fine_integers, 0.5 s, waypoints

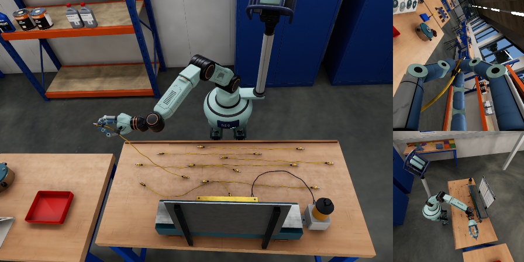R 470 -574 445, -1 -100 -5, -87 -2 50, 10, tips 0 -13 146, 9 5 145, -12 8 146. Base. Camera 1204 -18 1310, -62 -11 -78, -6 99 -10
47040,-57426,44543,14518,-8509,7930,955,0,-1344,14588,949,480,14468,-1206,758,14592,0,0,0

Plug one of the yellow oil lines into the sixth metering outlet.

46466,-58748,53392,14014,-8226,8095,0,0,-1052,14494,865,469,14462,-902,443,14424,20,0,-1
